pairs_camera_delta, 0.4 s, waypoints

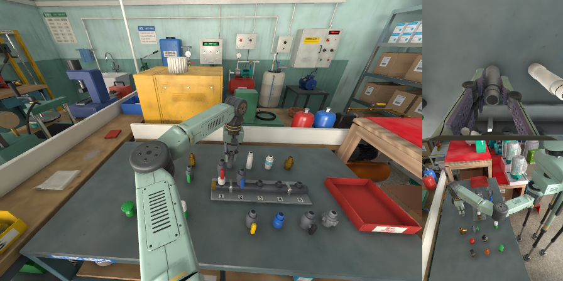R 93 76 719, 0 84 54, 100 3 -5, 23. Base. Camera 516, 0 -84 -54

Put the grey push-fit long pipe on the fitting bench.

position x=+0 y=+3 z=+3 rotation rx=+0.0 ry=-0.3 rz=+0.6 grip=-9 | base forward=+0 left=+0 turn_left=-0.1
